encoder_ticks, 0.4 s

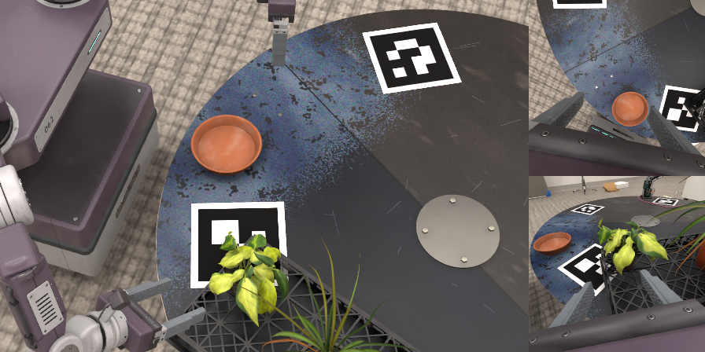R joints 48 69 82 63 70 18, 475 -319 357, 48 72 -51, 87 -45 18, 80. L joints 1 35 78 0 67 14, 497 193 506, 0 0 -100, 26 -97 0, 110. Torso joints 155. Camera 760 -860 1718, -14 52 -85, 96 29 2
2590,2829,2982,2761,2843,2258,80,2058,2448,2937,2050,2806,2206,110,155

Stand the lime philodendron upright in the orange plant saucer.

2606,2888,3026,2888,2833,2285,80,2058,2448,2937,2049,2806,2206,110,155
